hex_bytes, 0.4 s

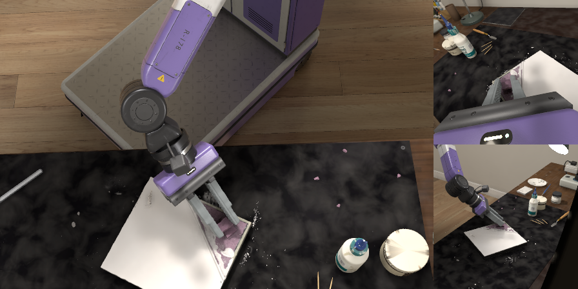R -32 969 263, 47 68 -56, -77 0 -64, 26. Camera 1017, -4 92 39, 100 5 0

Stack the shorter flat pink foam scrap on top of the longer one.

7D67F582C801800800A12
